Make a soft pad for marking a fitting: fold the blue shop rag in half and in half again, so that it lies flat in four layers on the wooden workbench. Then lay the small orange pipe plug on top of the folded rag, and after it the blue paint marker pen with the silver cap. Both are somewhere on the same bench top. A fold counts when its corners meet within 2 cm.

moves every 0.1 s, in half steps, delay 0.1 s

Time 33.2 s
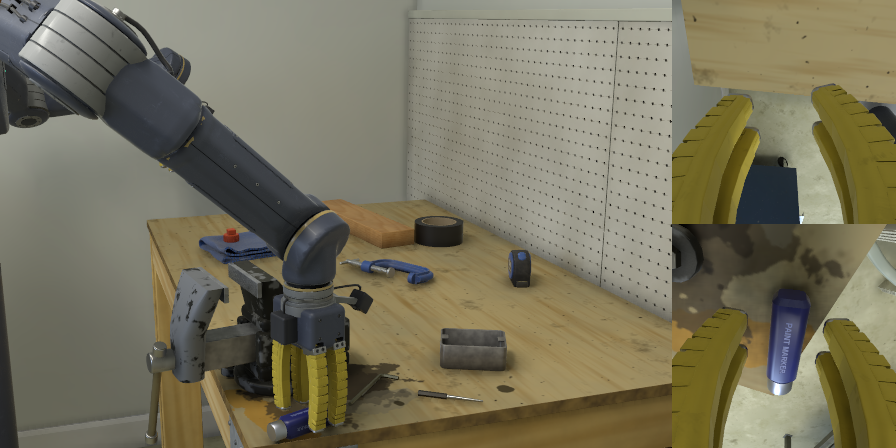C514 R493627511499600500559501419055e438511477 L404592780500600500549500413043e321550767

R498506501
hold
R500500500500500500460
R500500500500500500460
R500500500500500500460
hold
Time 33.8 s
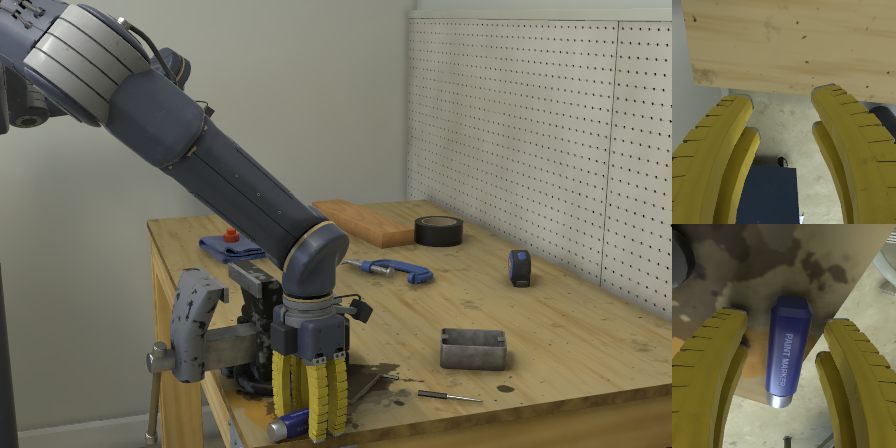C514 R493630511500600500559500419054e438513478 L404592780500600500549500413043e320550767

R500500500500500500468
hold
hold
R504488502
R510468502
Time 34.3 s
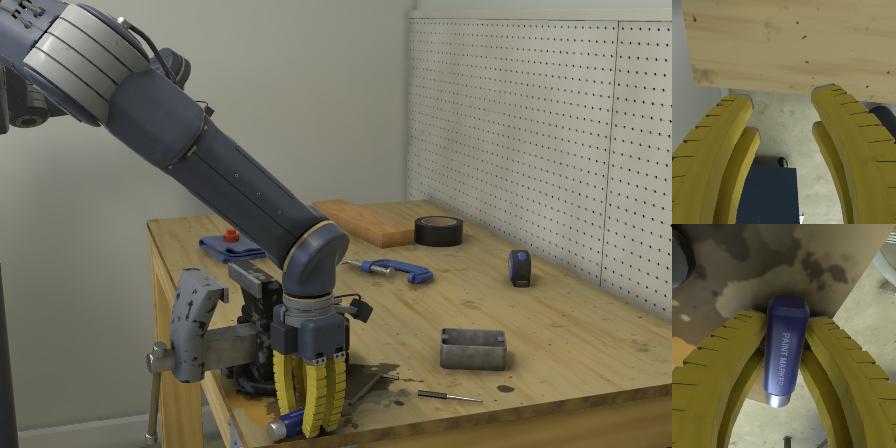C514 R493630511499600500559500419025e438513478 L404592780500600500549500413043e320550767

R528454508
R547454515
R553462518e519500515
R543470516
R529480509
